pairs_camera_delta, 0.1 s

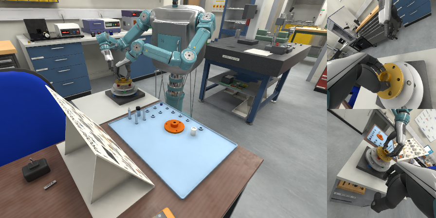R -366 -271 1160, -2 85 53, 39 50 -78, 30, tips 16 16 107, 16 78 108, 6 44 74. L -247 -192 1022, -3 85 52, 100 7 -6, 30, tips 15 -26 124, 24 -72 125, 7 -71 125. Base. Camera 514, 3 -85 -53

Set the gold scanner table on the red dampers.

R: position x=+0 y=+0 z=+0 grip=+1 thumb thumb_x=+0 thumb_y=+0 thumb_z=+0 index index_x=+0 index_y=+0 index_z=+0 middle middle_x=+0 middle_y=+0 middle_z=+0 | L: position x=-1 y=+1 z=+1 grip=-14 thumb thumb_x=+3 thumb_y=-27 thumb_z=-9 index index_x=-2 index_y=+14 index_z=-3 middle middle_x=+0 middle_y=+12 middle_z=-4
